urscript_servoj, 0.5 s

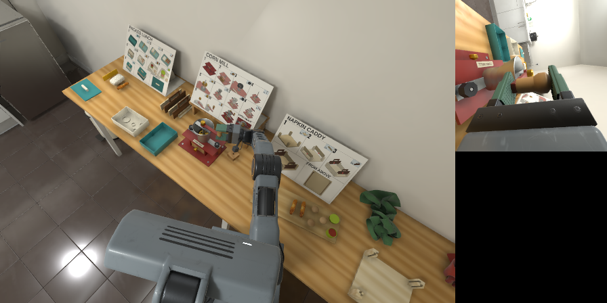R joints -9 65 67 92 87 -42, 607 280 210, -10 100 -1, 0 1 100, 58. Torso joints 595. Base. Camera -52 133 1121, 52 7 -85, 22 -97 5
servoj([-0.1629, 1.1325, 1.1723, 1.6100, 1.5161, -0.7296])
rq_move(97)
set_torso([0.595])
set_base([0.000, 0.000, 0.0000])

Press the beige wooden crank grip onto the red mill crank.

servoj([-0.1630, 1.1362, 1.1699, 1.6185, 1.5237, -0.7351])
rq_move(42)
set_base([0.000, 0.000, 0.0001])
